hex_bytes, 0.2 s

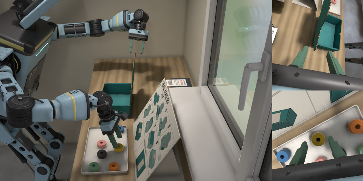R -102 820 962, 25 97 -6, -23 0 -97, 55. L -13 630 1514, -16 78 -61, -99 -15 6, 50. Base. Camera 876, -1 51 86, 100 2 0

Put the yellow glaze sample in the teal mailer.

7C48008DF8008008007FC80180780E8008008008A8800800800
